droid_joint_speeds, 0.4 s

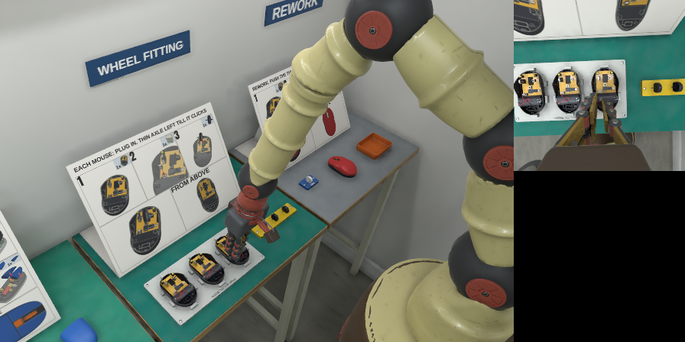R joints -1 18 34 111 -13 9 23, 513 3 53, 16 -3 -99, -17 -99 0, 10. Torso joints 258. Base. Camera 149 563 910, 38 -65 -66, -82 -56 8

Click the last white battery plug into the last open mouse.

[0.01, -0.03, 0.06, 0.00, -0.12, -0.07, 0.12, 0.92, -0.001, 0.000, 0.000, 0.000]
